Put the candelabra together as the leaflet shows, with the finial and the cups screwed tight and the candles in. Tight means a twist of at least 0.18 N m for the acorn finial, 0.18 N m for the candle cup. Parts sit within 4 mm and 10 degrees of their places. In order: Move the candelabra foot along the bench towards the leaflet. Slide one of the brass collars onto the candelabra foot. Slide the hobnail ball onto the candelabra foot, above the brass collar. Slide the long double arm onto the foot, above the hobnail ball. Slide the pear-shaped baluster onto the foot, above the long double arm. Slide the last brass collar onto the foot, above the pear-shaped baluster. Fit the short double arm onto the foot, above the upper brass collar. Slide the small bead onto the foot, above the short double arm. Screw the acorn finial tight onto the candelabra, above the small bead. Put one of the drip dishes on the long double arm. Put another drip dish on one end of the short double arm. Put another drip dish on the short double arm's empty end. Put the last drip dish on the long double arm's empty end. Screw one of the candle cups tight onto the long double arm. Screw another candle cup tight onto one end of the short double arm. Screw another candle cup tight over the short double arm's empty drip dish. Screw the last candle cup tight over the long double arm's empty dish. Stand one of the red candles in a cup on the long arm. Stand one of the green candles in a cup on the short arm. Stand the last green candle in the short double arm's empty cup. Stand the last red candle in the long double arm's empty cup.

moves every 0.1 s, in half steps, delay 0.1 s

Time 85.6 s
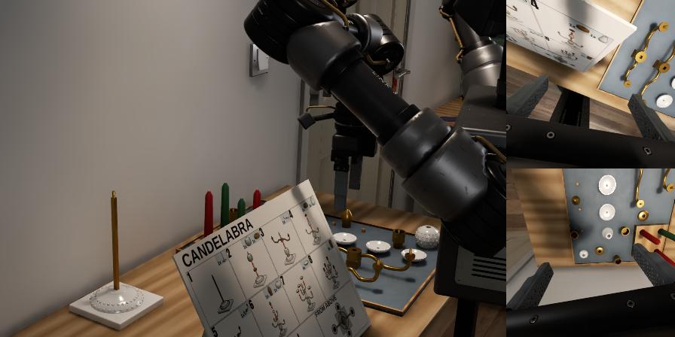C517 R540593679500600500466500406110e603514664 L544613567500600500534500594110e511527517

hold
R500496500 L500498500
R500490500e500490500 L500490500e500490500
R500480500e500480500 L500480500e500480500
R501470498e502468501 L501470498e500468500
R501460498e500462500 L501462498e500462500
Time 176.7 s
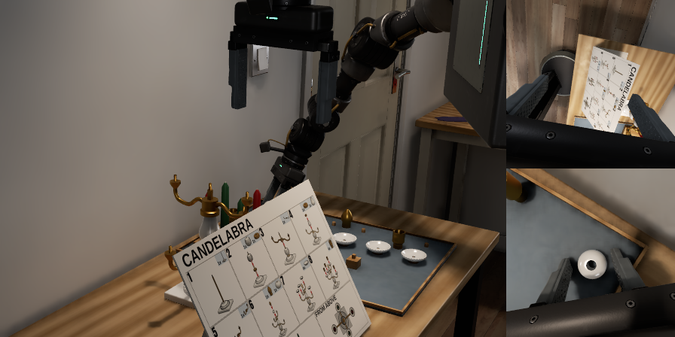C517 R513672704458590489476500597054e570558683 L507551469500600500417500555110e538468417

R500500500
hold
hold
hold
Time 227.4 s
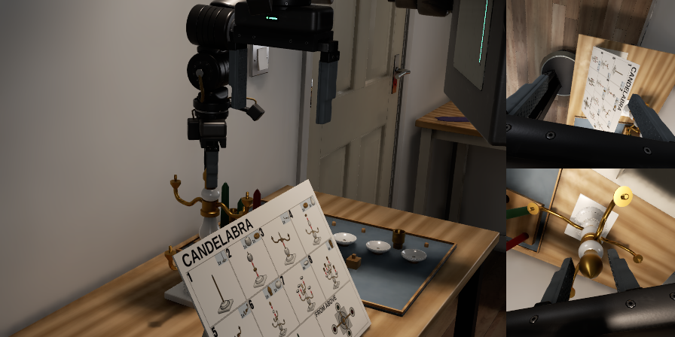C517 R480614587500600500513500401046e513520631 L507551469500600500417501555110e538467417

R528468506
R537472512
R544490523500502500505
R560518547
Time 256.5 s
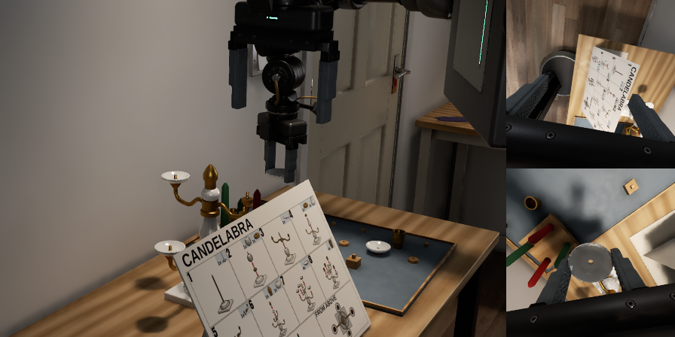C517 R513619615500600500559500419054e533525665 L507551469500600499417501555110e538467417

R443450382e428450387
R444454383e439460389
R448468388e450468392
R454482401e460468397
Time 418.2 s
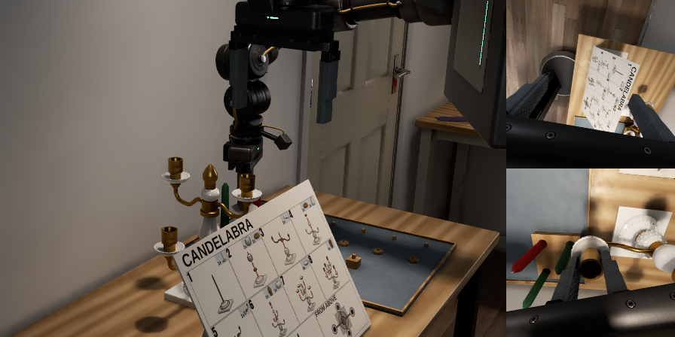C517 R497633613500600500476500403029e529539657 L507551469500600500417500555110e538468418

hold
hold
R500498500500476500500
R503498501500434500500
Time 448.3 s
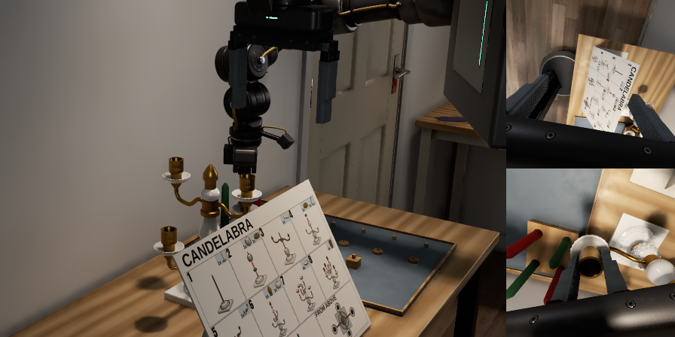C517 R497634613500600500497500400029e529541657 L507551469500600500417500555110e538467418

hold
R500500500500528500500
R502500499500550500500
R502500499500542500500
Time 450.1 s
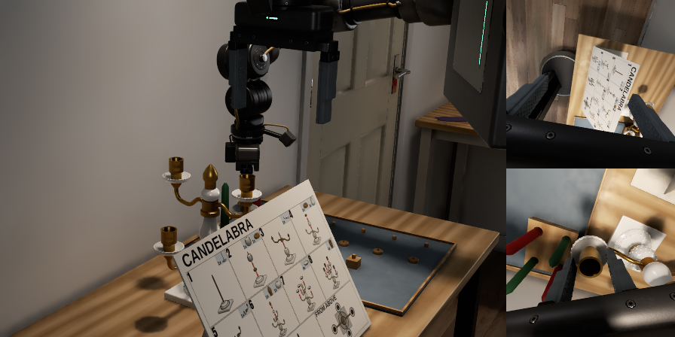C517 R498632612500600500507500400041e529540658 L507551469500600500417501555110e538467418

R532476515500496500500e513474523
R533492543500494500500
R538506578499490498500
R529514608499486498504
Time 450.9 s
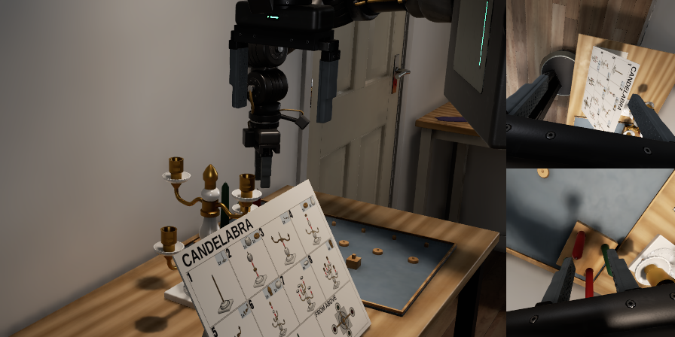C517 R506632640500600499523499403045e545534675 L507551470500600499417500555110e538468418

R489508517
hold
hold
hold
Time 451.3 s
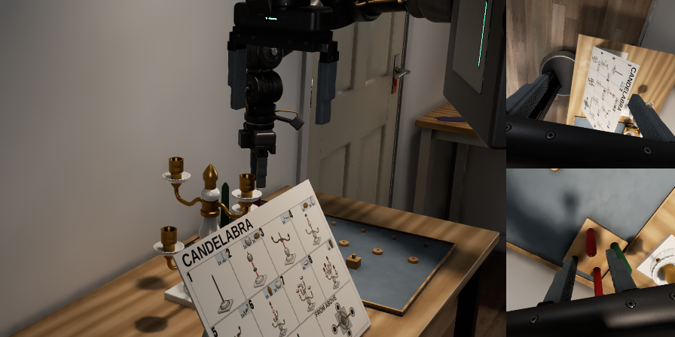C517 R504633644500600500524500403042e546535676 L507551469500600500417500555110e538468418

hold
hold
hold
hold
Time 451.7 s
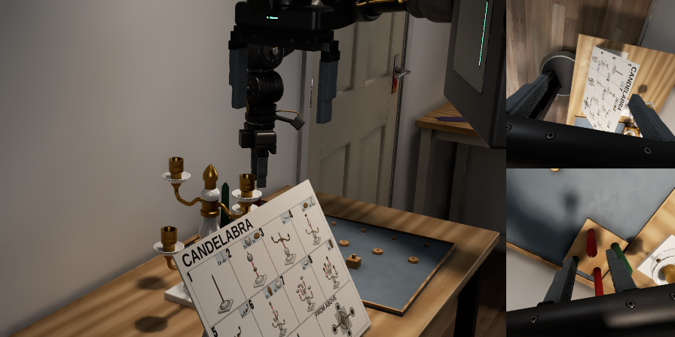C517 R504633644500600500524500403042e546535676 L507551469500600500417500555110e538468418

R500498500
R500498500
R500498500
hold
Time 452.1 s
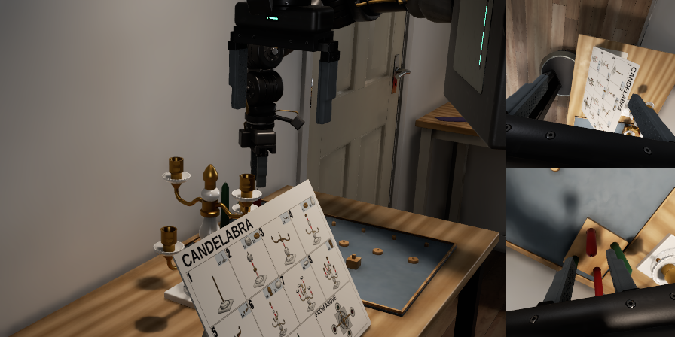C517 R504633644500600500524500403042e546534676 L507551469500600500417500555110e538468418

hold
R499526498e492510491
R499552498e488522486
R501568497
R500566500
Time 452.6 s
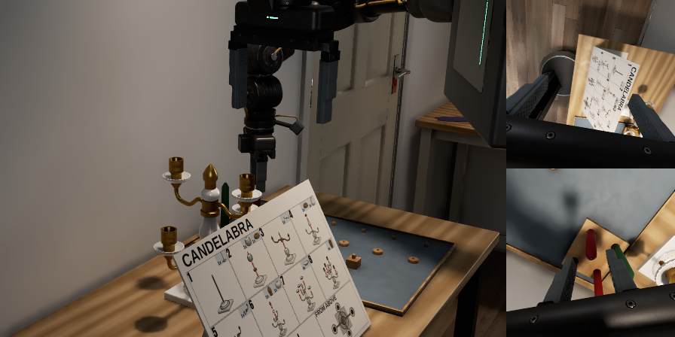C517 R504638643500600500524500403042e545536675 L507551469500600500417500555110e538467418

R500552500
R500536500
hold
R501506497
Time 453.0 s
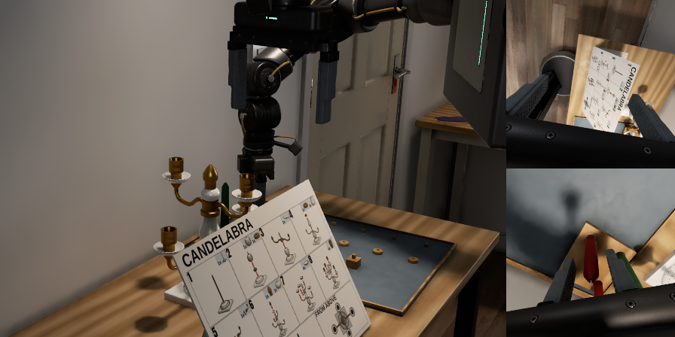C517 R504649644500600500524500403042e544543672 L507551469500600500417501555110e538467418

hold
R499500498500500500466
hold
hold
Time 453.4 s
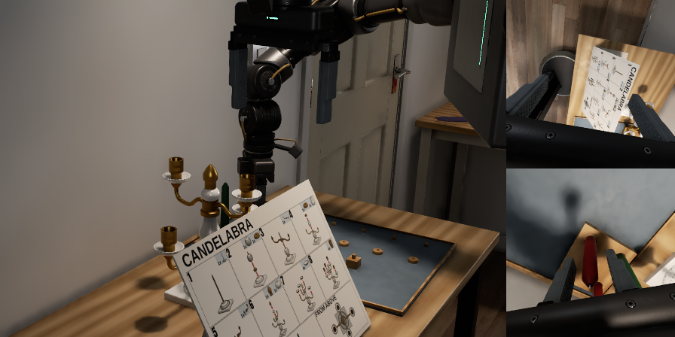C517 R504650643500600500524500403042e544543672 L507551469500600500417500555110e538467418

hold
hold
hold
R500486500
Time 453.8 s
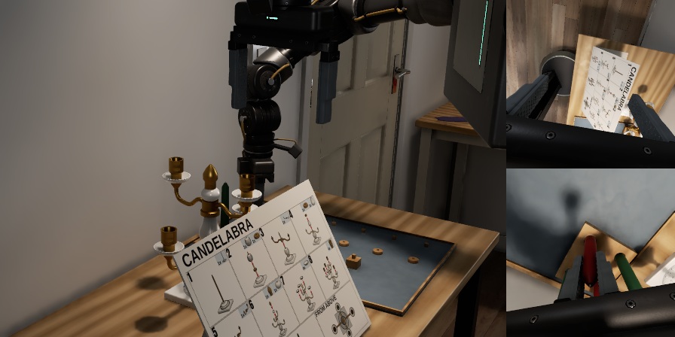C517 R504650643500600500524500403017e543543672 L507551469500600500417500555110e538467418

R500462500
R500444500
R498438501
R498452501
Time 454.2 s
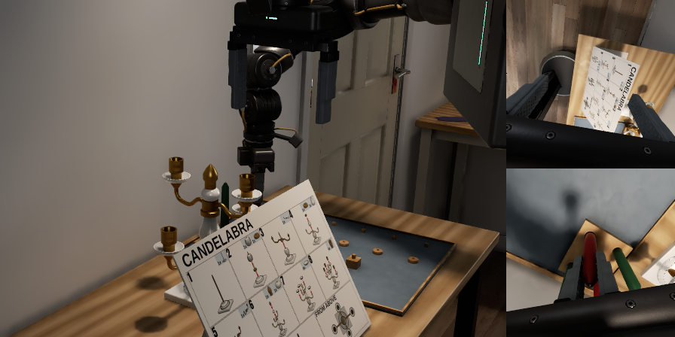C517 R504642643500600500524500403016e544540674 L507551469500600500417501555110e538467418

R497474499
R500494500
hold
hold
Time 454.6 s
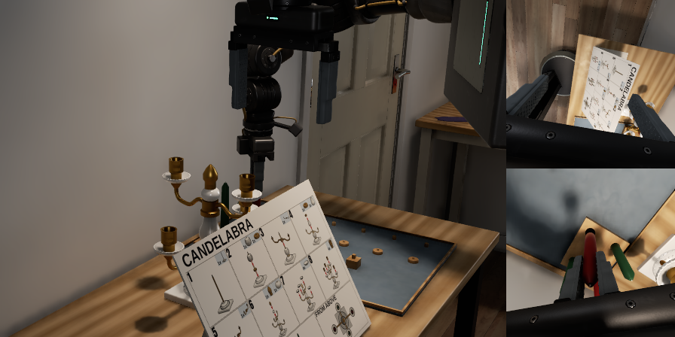C517 R503637643500600500524500403016e545537675 L507551469500600500417500555110e538467418

hold
hold
R502500499
hold
hold
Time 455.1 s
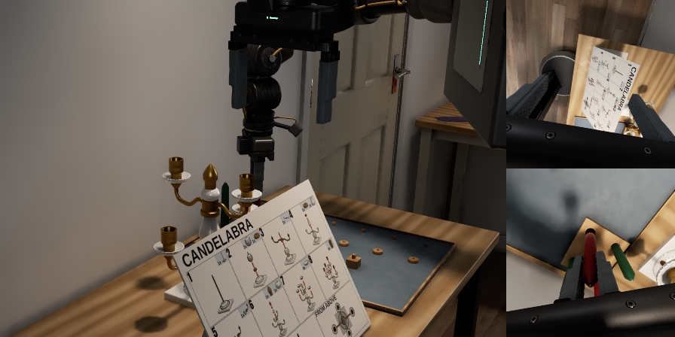C517 R503637643500600500524500403016e545537675 L507551469500600500417500555110e538467418

hold
R499478498
R498450497e499464506
R488412489
R480388480
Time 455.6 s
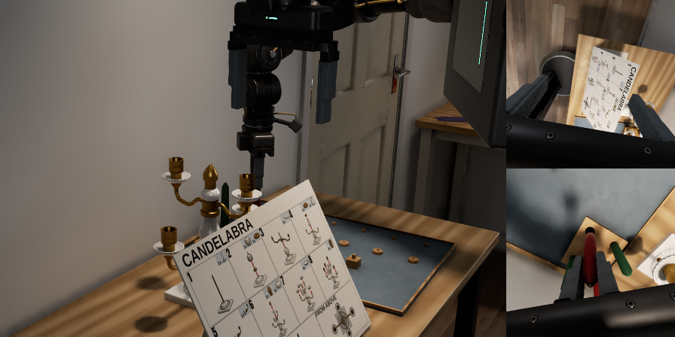C517 R503633643500600500524500403016e545534676 L507551469500600500417501555110e538467418

R470372465e472412483 Le500500500
R461368456e460384464
R453374447e456380452
R449384438e455394439
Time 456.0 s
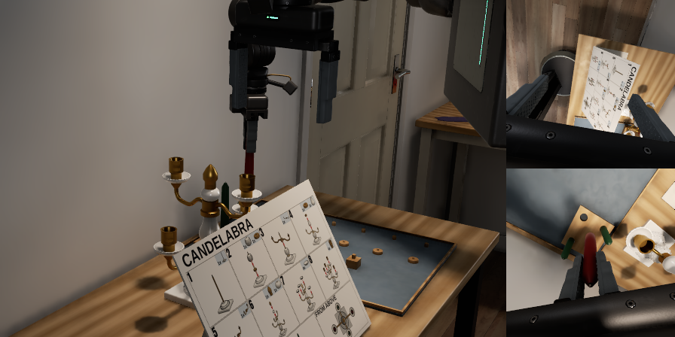C517 R498609637499600500524500403016e541517673 L507551469500600499417501555110e538467418

R440394427e450410425
R433402417e446420411
R430416402e444430398
R432428389e443448389
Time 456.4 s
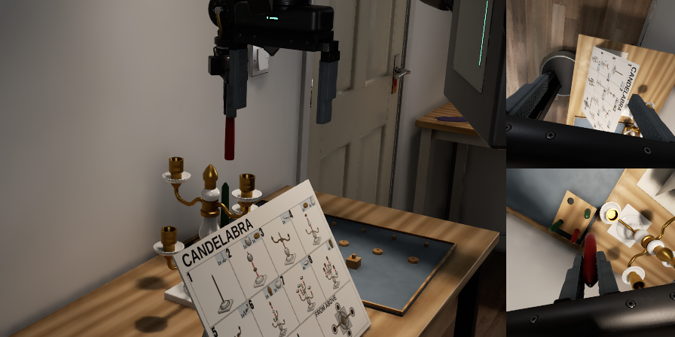C517 R486588624500600500524500403016e531498659 L507551469500600499417500555110e538467418

R434452378e442470380
R435474370e444490372
R442500366
R449524366
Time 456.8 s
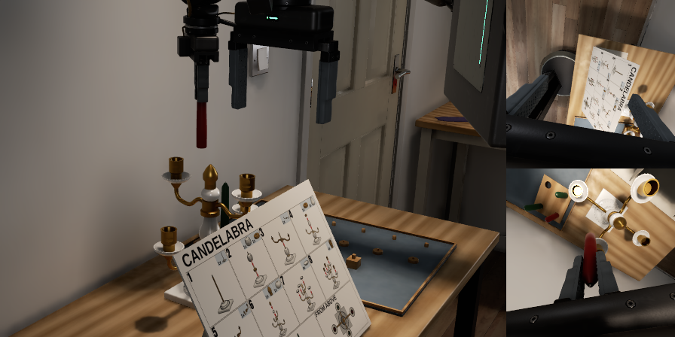C517 R473577600500600500524500403016e520490635 L507551469500600499417501555110e538467418

R457546370
R467564378
R479578392
R489582414
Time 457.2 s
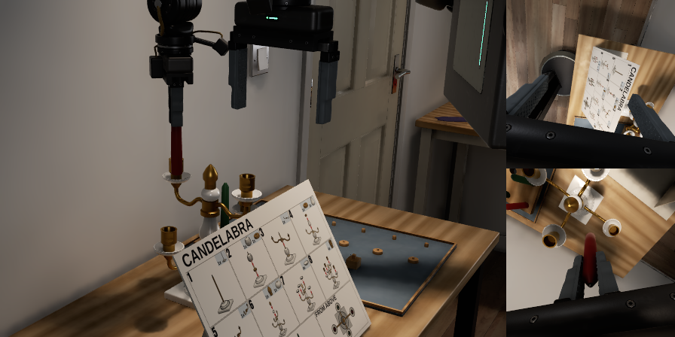C517 R464585574501600500524500403016e511499609 L507551469500600500417500555110e538467418

R497568445e492548441
R500548471e497528466
R501522490e499512491
R502508499
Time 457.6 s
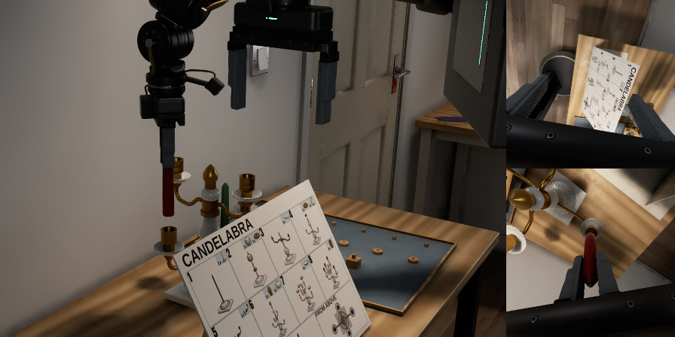C517 R462598560500600500524500403016e509508596 L507551469500600500417500555110e538467418

hold
hold
hold
R503512501
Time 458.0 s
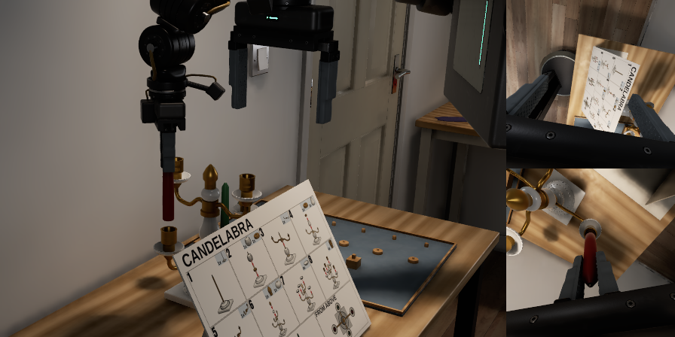C517 R462599560500600500524500403016e509509596 L507551469500600500417500555110e538467418

R506526501
R506532501
R503524501
R500514500
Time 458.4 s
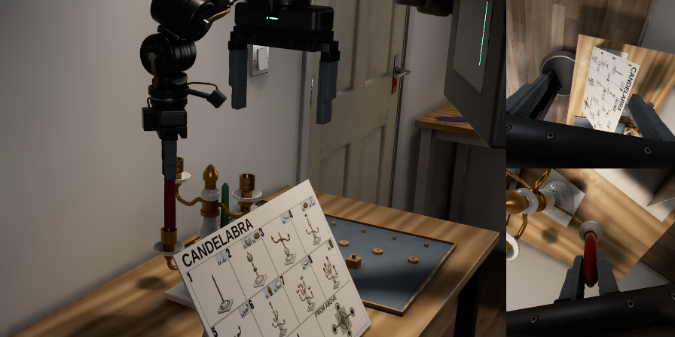C517 R463603560500600500524500403016e509512596 L507551469500600500417500555110e538467418

hold
hold
hold
R502514499
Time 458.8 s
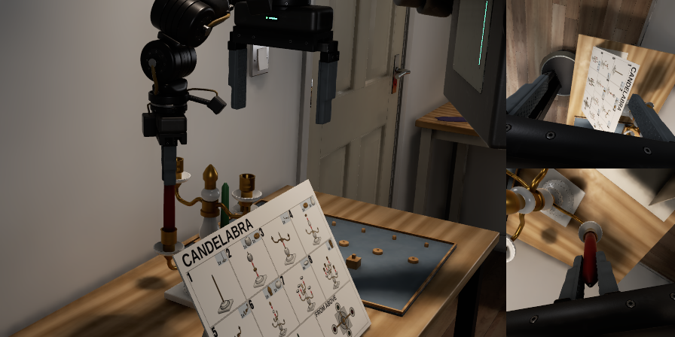C517 R463605560499600500524500403016e509513596 L507551469500600500417500555110e538467418

R500528500
R502526499
R502512499499500498526
hold
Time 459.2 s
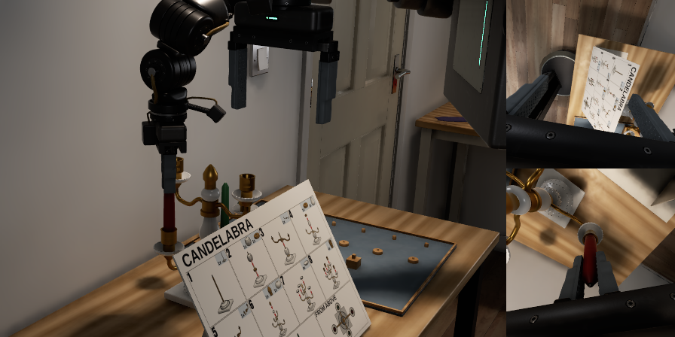C517 R463609560500600500524500403016e509516595 L507551469500600500417501555110e538467418

R502500499
hold
hold
hold
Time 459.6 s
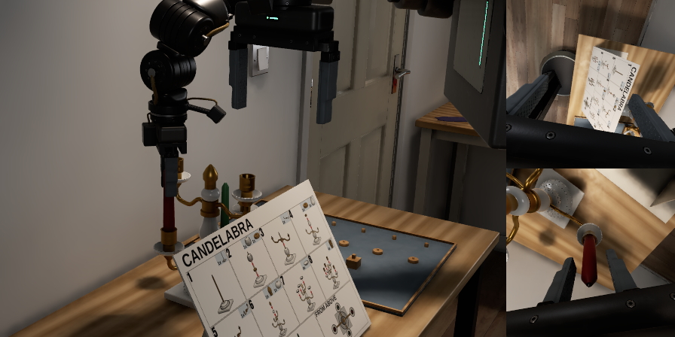C517 R463609560500600500524500403042e509517595 L507551469500600500417500555110e538467418

R503498501
R514482503
R527464508
R534450523
R536448543e506450568
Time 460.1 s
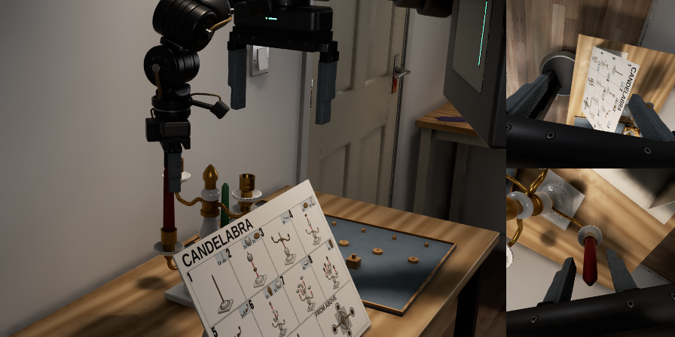C517 R465606560500600500524500403042e509514599 L507551469500600500417501555110e538467418

R528462578
R516478607
R505498631
R501510643e525494606
